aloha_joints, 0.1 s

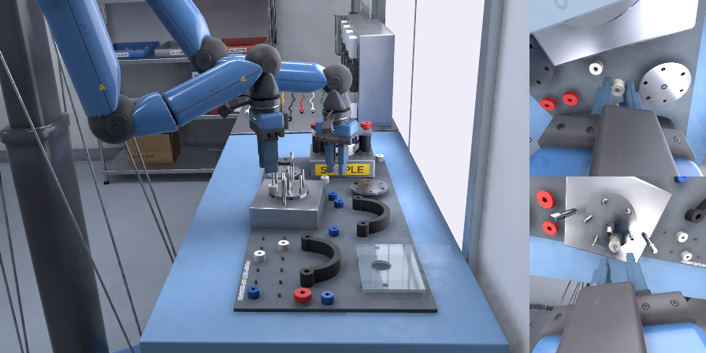R joints -24 4 106 0 -110 2, 423 -64 136, 0 0 -100, 37 -93 0, 28. L joints -12 27 60 0 -87 74, 582 109 59, 1 0 -100, 88 -47 1, 22. Torso joints 830. Base. Camera 509 -1213 560, -8 93 -37, 100 6 -5
[-0.211, 0.467, 1.051, 0.001, -1.512, 1.294, 0.23, -0.414, 0.070, 1.856, 0.003, -1.918, 0.037, 0.29, 0.830, 0.000, 0.000, 0.000]

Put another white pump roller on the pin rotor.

[-0.293, 0.420, 1.202, -0.005, -1.623, 1.062, 0.13, -0.319, 0.080, 1.916, 0.001, -1.998, 0.150, 0.34, 0.829, 0.000, 0.000, 0.000]
